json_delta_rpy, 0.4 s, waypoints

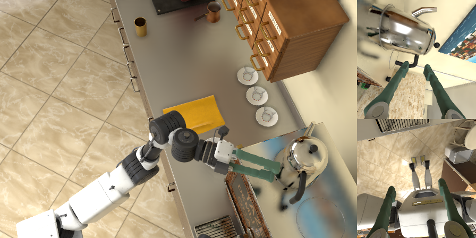R 473 35 283, -36 1 -93, 0 -100 0, 124. L 806 168 598, 81 -59 -1, 8 10 99, 44. Camera 473 -31 1591, 13 39 -91, 95 -31 0

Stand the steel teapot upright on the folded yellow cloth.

{"right": {"position": {"x": 0.4, "y": -0.2, "z": -0.1}}, "left": {"position": {"x": 70.0, "y": -58.5, "z": -2.8}, "rotation": {"roll": -0.2, "pitch": -0.3, "yaw": -0.9}}}
